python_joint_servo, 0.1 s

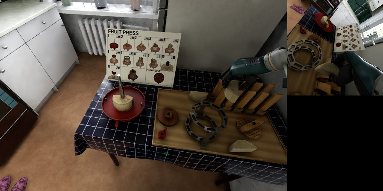R joints 116 79 -113 101 109 -60 -46, 513 -336 222, 15 -17 -97, 50 86 -7, 31, tips 15 24 124, 24 71 125, 6 69 125, -11 42 56, -22 42 51. Torso joints 630. Base. Camera 129 -3 598, 65 3 -76, 4 -100 0
arm.servo_j([2.032, 1.377, -1.969, 1.771, 1.898, -1.041, -0.806])
arm.gripper.move(0.031)
arm.move_thumb(0.015, 0.024, 0.124)
arm.move_index(0.024, 0.071, 0.125)
arm.move_middle(0.006, 0.069, 0.125)
arm.move_ring(-0.011, 0.042, 0.056)
arm.move_little(-0.022, 0.042, 0.051)
torso.move(0.630)
base.move(0.000, 0.000, 0.000)

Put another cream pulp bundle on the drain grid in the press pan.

arm.servo_j([2.028, 1.201, -1.989, 1.856, 1.629, -1.002, -0.266])
arm.gripper.move(0.016)
arm.move_thumb(0.017, 0.041, 0.120)
arm.move_index(0.022, 0.060, 0.123)
arm.move_middle(0.006, 0.062, 0.123)
arm.move_ring(-0.011, 0.043, 0.056)
arm.move_little(-0.022, 0.042, 0.052)
